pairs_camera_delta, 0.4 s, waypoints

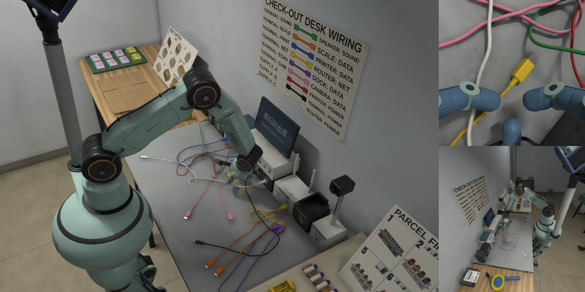R 65 129 1536, -18 37 91, 65 -65 39, 24, tips 0 -20 133, 18 10 133, -17 10 132. Base. Camera 1112, 0 -77 -63

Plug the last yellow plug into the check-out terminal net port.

position x=-11 y=+4 z=+36 rotation rx=+0.0 ry=+2.8 rz=+2.4 grip=+1 index index_x=+0 index_y=+0 index_z=+0 middle middle_x=+0 middle_y=+0 middle_z=+1 | base forward=+0 left=+0 turn_left=+0.0
